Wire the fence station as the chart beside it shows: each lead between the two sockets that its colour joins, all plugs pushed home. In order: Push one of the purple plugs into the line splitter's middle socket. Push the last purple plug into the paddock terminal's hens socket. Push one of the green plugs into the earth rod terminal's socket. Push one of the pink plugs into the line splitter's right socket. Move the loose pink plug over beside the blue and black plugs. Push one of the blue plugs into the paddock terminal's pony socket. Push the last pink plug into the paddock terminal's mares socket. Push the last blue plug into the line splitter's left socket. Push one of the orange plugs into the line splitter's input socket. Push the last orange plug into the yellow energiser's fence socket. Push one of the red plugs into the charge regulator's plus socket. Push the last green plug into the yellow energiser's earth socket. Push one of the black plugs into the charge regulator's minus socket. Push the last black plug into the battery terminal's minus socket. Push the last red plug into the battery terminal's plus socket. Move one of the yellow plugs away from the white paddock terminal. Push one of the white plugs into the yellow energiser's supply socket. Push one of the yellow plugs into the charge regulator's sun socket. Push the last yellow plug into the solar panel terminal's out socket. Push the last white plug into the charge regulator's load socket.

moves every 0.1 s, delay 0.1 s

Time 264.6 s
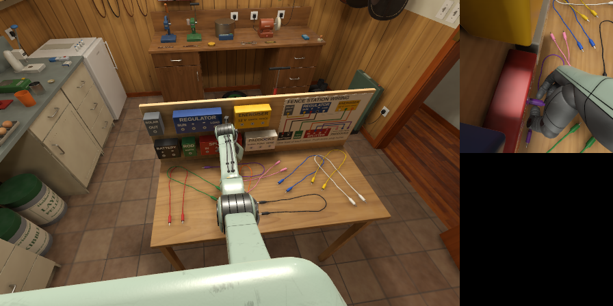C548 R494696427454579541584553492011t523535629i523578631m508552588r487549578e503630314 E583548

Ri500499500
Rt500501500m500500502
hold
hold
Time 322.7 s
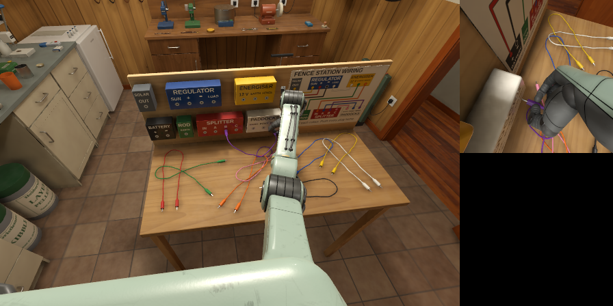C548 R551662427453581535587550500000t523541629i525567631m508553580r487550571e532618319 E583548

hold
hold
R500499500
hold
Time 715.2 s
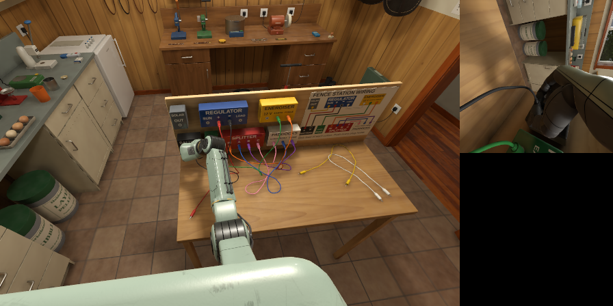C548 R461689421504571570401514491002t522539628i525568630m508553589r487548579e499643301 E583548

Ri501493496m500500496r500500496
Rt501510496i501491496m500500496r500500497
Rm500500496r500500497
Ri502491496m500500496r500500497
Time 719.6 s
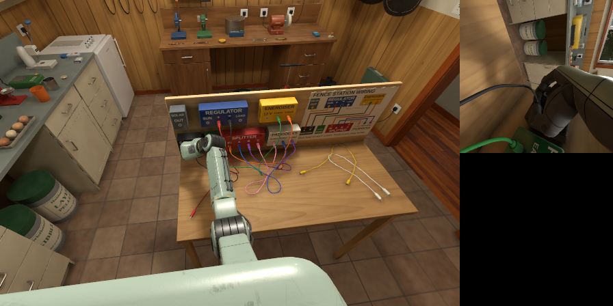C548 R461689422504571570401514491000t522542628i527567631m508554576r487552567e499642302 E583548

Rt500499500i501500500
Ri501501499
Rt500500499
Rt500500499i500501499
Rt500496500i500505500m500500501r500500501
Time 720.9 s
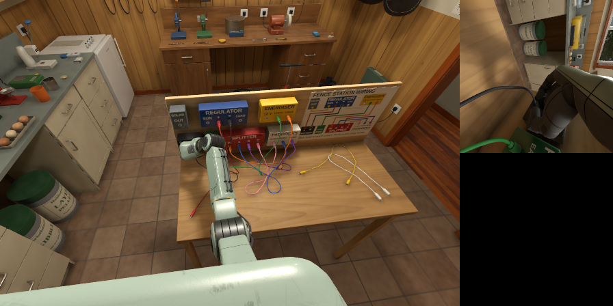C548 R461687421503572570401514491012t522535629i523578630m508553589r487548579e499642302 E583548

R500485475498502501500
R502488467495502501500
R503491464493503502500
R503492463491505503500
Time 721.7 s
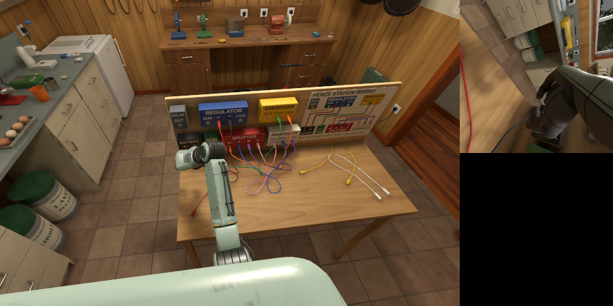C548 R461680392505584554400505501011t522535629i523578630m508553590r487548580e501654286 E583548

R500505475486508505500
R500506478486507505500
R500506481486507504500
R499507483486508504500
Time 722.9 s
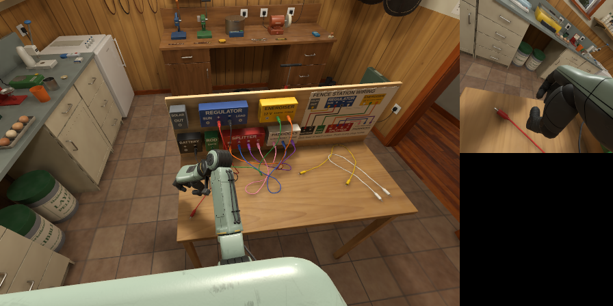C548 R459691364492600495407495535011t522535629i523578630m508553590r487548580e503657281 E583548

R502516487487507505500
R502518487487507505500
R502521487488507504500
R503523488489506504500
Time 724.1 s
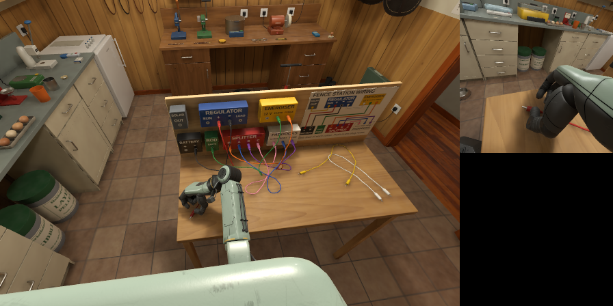C548 R459708352476590464415499553011t522535629i523578630m508553590r487548580e506659277 E583548

R500501500500499500500
R501504500
R501508500500499500500
R501511500500498500500
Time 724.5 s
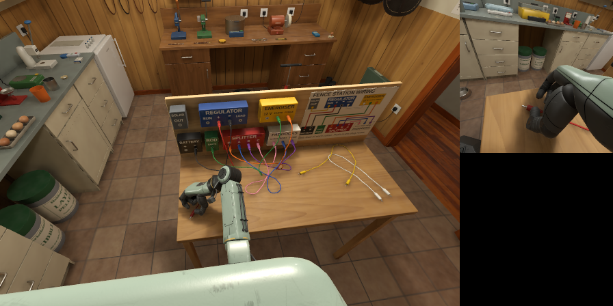C548 R460709352477590464415499553011t522535629i523578630m508553590r487548580e507659278 E583548

R501513500500498500500
R501512501500498500500
R500509501
R500505501501499500500
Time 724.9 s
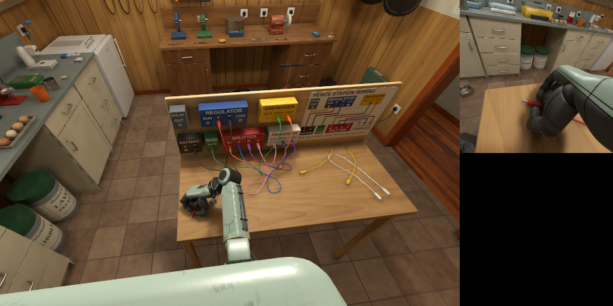C548 R460714352478590463413499550011t522535629i523578630m508553590r487548580e507658279 E583548

hold
R500502499
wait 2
Rt499503500i500497500
Rt499504500i500495500
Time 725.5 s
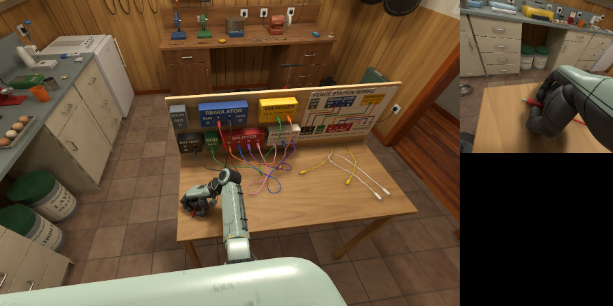C548 R460715353478591464413499549011t523535628i523578630m508553590r487548580e506658280 E583548

hold
Ri500495500
Ri500495500
Rt499502500i500495500
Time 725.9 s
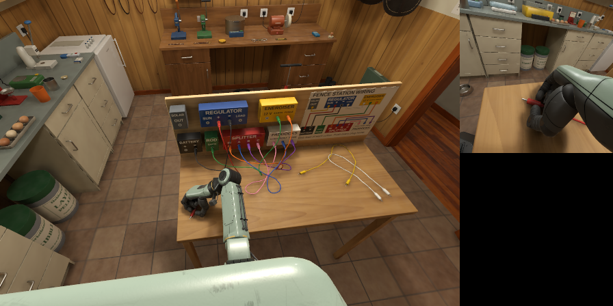C548 R460715352478591464413499549005t523538628i524572630m508553589r487548580e506658280 E583548

Rt499502501i500495500
Rt499503501i500495500
Rt499500501i500501500
Rt500501499i501499498m500500499r500500499
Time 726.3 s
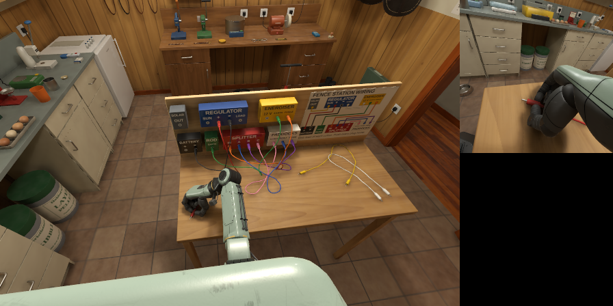C548 R460715353478591464413499549001t523540629i524568631m508552589r487548580e506658280 E583548

Rt500503498i501496497m500500496r500500497
R500500499t500505498i501494497r500500496
R500497499t500506498i501494498m500500496r500500496
R500494500m500500496r500500497
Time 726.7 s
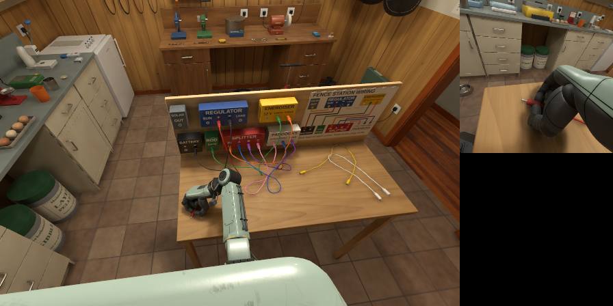C548 R460715352478591463413499549000t522540628i525567630m508553586r487548576e506658279 E583548

R500491500t500503499i500497499m500500496r500500497
R500489500i500498499m500500496r500500497
R499489500m500500496r500501497
R499492500t501503499m500501497
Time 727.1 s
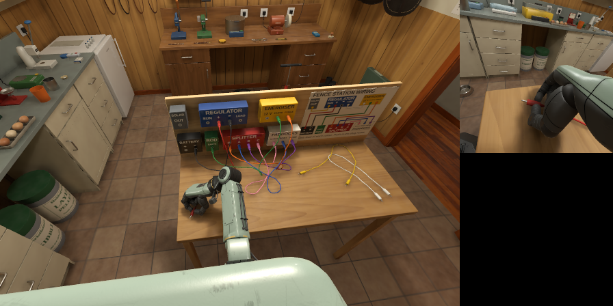C548 R460711352478591464413499549000t522540628i525567630m508553581r487549572e506658279 E583548

R500496500r500501498
hold
hold
hold
hold
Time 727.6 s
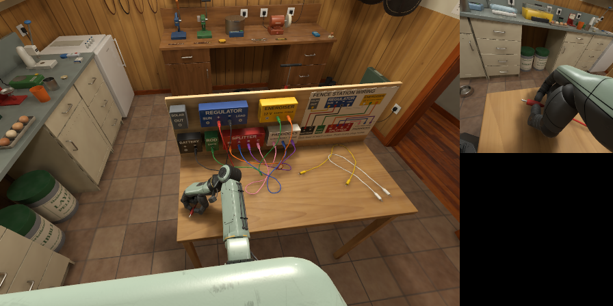C548 R460709352478590463413499549001t523540628i525567630m508554578r487550570e506658279 E583548

R501500500 B499500500
R503500500 B498500500
R504500500 B496500500
R504500500 B495500500
R505500500 B494500500
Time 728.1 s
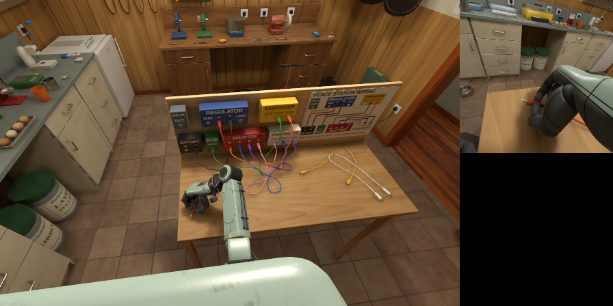C548 R461709352478590464413499549001t523540628i525567630m508554578r487550570e507658279 E583548

R506500500 B493500500
R508500501 B492500500
R509500501 B491500500
R510499501 B490500500
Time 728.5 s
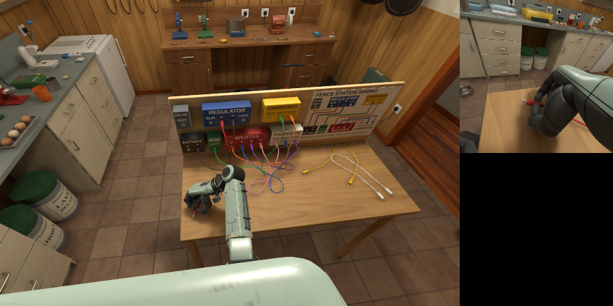C548 R464709352478590464413499549001t523540628i525567630m508554578r487550570e508658279 E583548

R511500501 B489500500
R511500502 B488500500
R512500502 B488500500
R513500501 B487500500
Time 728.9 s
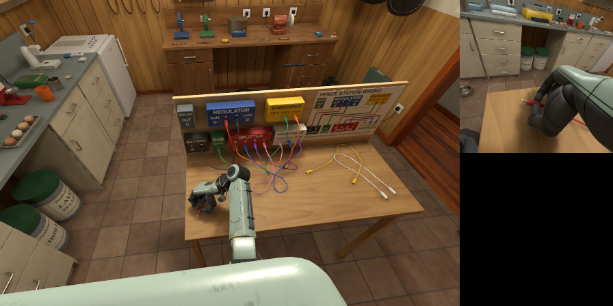C548 R469709353478590464413499549001t523540628i525567630m508554578r487550570e509658280 E583548

R514500501 B486500500
R515500502 B485500500
R515500502 B485500500
R515500501 B484500500
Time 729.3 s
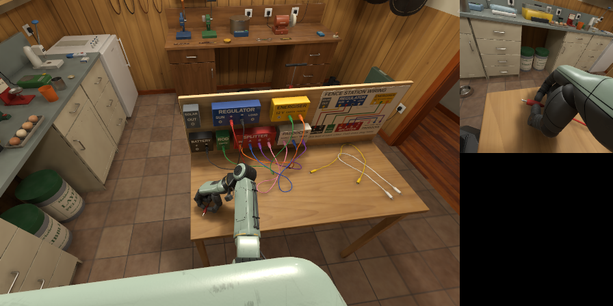C548 R475709354478590464413499549001t523540628i525567630m508554578r487550570e512658281 E583548

R516499502 B484500500
R516499502 B484500500
R516500502 B484500500
R516500502 B483500500
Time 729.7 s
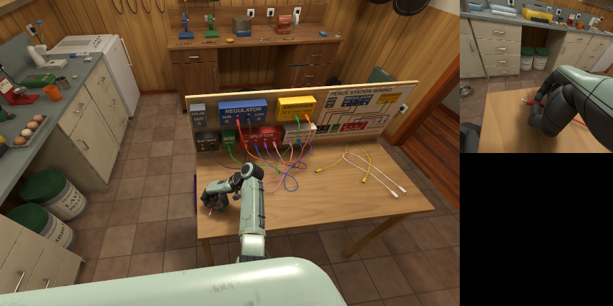C548 R482709354478590464413499549001t523540628i525567630m508554578r487550570e514657281 E583548

R517500502 B483500500
R517500502 B483500500
R516500502 B483500500
R516500502 B483500500
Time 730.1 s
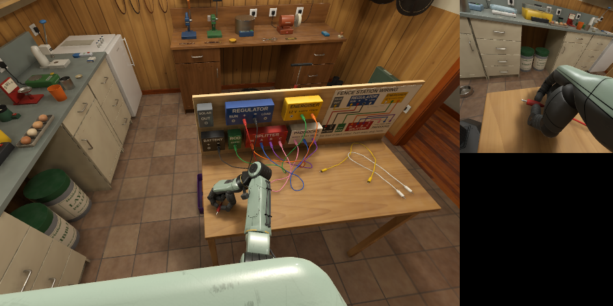C548 R489709355478590464413499549001t523540628i525567630m508554578r487550570e517656283 E583548

R516500501 B484500500
R516499502 B485500500
R515499502 B485500500
R514500502 B485500500
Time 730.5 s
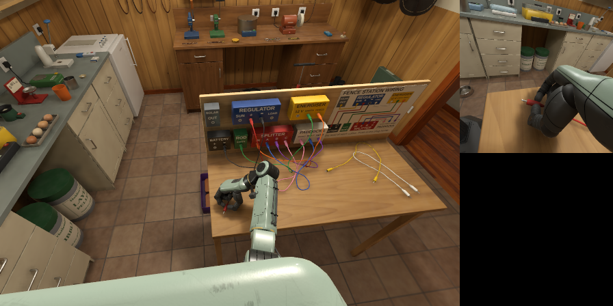C548 R497709356478590464413499549001t523540628i525567630m508554578r487550570e520655284 E583548

R514500501 B485500500
R513499501 B486500500
R513500501 B487500500
R513500502 B488500500
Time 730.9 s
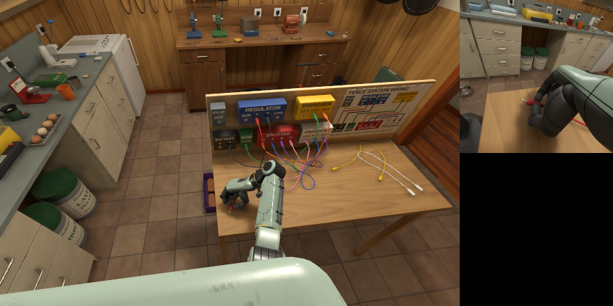C548 R503709356478590463413499549001t523540628i525567630m508554578r487550570e523654286 E583548

R511500502 B489500500
R510500501 B490500500
R509500500 B491500500
R508500501 B491500500
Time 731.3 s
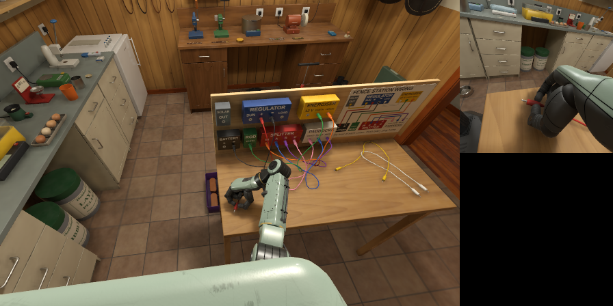C548 R508709357478590463413499549001t523540628i525567630m508554578r487550570e525653287 E583548

R507500501 B492500500
R506499501 B494500500
R505499501 B495500500
R505500500 B496500500
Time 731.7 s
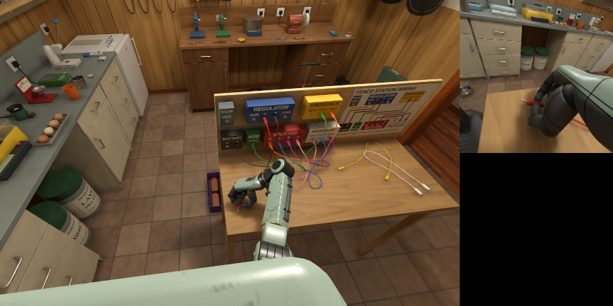C548 R511709357478590464413499549001t523540628i525567630m508554578r487550570e527652288 E583548

B497500500
R502500500
hold
hold
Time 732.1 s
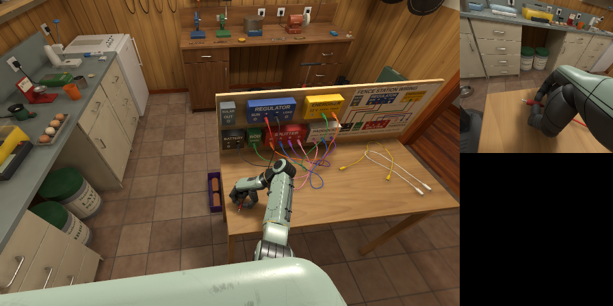C548 R512709357478590464413499549001t523540628i525567630m508554578r487550570e527651288 E583548

hold
hold
hold
R500499500
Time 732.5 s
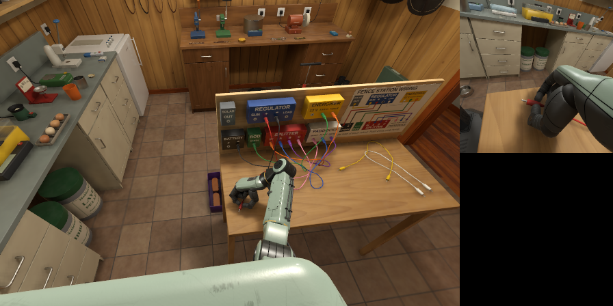C548 R512709357478590463413499549001t523540628i525567630m508554578r487550570e527651288 E583548

Re500506500
Re500512499
Re500516499
Re500516500
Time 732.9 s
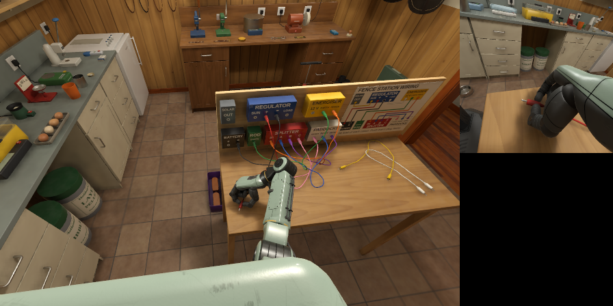C548 R512706357478591464413499549001t523540628i525567630m508554578r487550570e527651288 E583548

Re500516501
Re500514501
R500500500e500511501
hold
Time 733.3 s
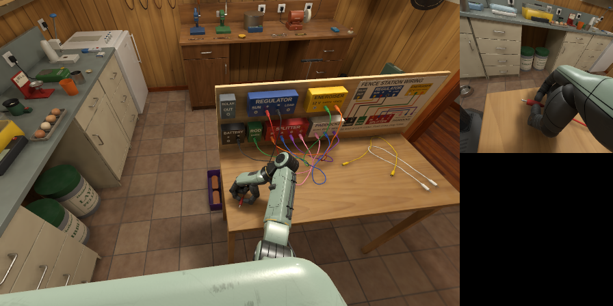C548 R512699357478591464413499549001t523540628i525567630m508554578r487550570e527651288 E583548

hold
hold
hold
hold
R500500500500501500500
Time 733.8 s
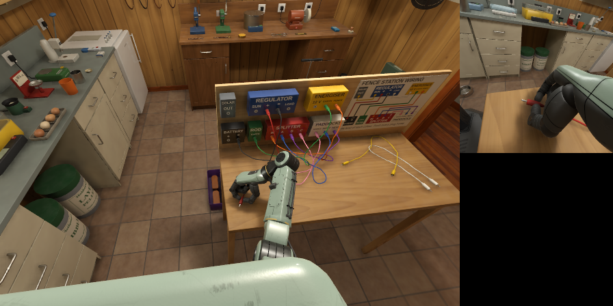C548 R512698357478591464413499549001t523540628i525567630m508554578r487550570e527651288 E583548

R499499501500503500500
R499498502501506500500
R499497503501508500500
R499496504501511499500
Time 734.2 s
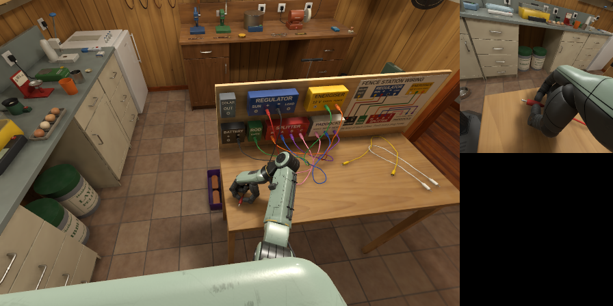C548 R512698358476591465416499554001t523540628i525567630m508554578r487550570e527652287 E583548

R498495506502513499500
R498494507502514499500t501504499r500501500
R498494508501515499500i500497499r500501499
R498494509501515499500
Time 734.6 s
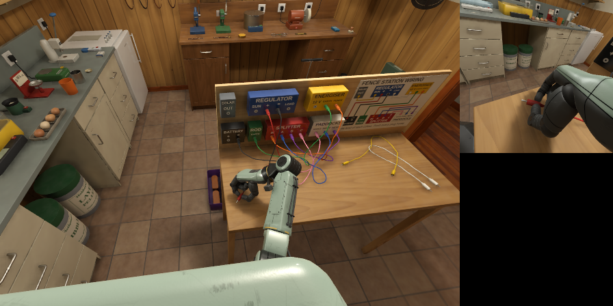C548 R511696361472592472427499568001t523541628i525567630m508554578r487550570e526656282 E583548

R497493510501515499500t501504498m500500499
R497492510501515500500i501496498m500500498r500501499
R497492511500515500500t501505498i501495498
R496492512500515499500t501506497i501494497r500501499
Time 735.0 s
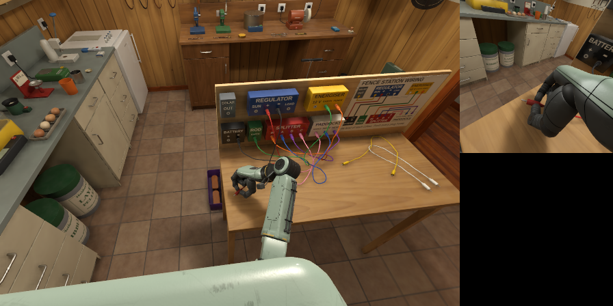C548 R509693366467592480445499583000t523541628i525567631m508554577r487551569e524658278 E583548

R496491513500515499500
R495490515500515499500t501507497
R495490516500515499500t501508497i501493497
R496489516500515500500r500500499
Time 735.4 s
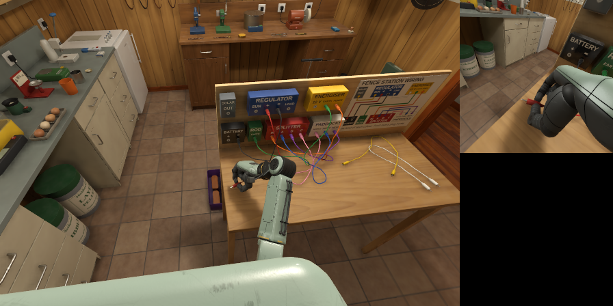C548 R507689373464593487466500594000t523541628i525567631m508554576r487552568e521659276 E583548

R495489517500515500500
R495488517500515500500
R495489517499515500500t501507497
R496490517499515499500
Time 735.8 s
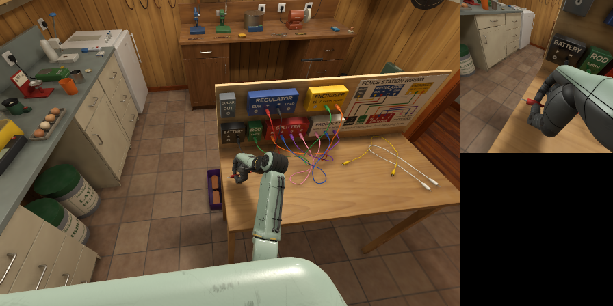C548 R504684381462592495488501599000t523542628i525567631m508554576r487552567e519659278 E583548

R496490517499515499500
R497491516498515500500
R497492515497515500500
R497493515496514500500
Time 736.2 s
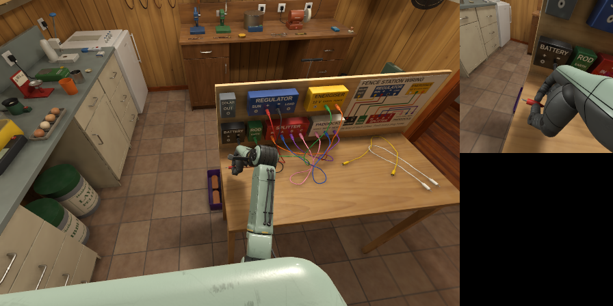C548 R502680389462592501511504599000t523541628i525567631m508554576r487552567e516657281 E583548

R497494514495513500500
R498494514494513501500
R498495513493513501500
R499496513492513501500
